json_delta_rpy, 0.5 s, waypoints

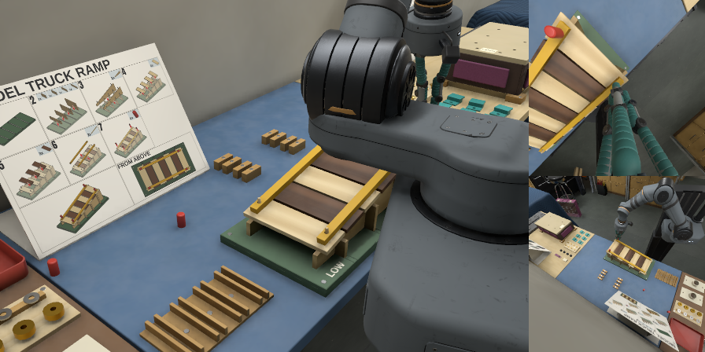R 145 -488 164, -7 -18 -98, -35 -91 20, 14. Base. Camera 123 535 572, 29 -82 -50, -94 -33 0

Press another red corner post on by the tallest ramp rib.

{"arm": {"position": {"x": -1.3, "y": -2.9, "z": -14.4}, "rotation": {"roll": -0.2, "pitch": 0.0, "yaw": 0.0}, "grip": 0.00}, "base": {"forward": 0.0, "left": -0.1, "turn_left": 0.0}}
